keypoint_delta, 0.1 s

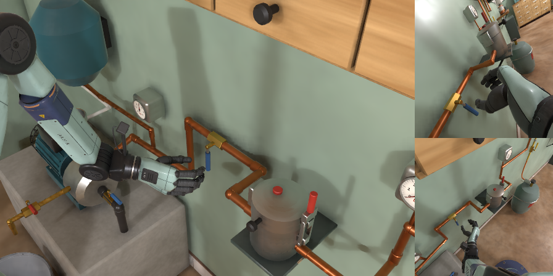R -48 733 754, 75 33 57, 61 -3 -79, 40, tips 15 20 125, 21 74 125, 4 74 125, -12 75 122, -28 77 109. Camera 1572, -1 65 76, 100 2 0

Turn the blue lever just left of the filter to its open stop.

R519535546496501503502501496t500500500i500500500m500500501r500500500l500500500
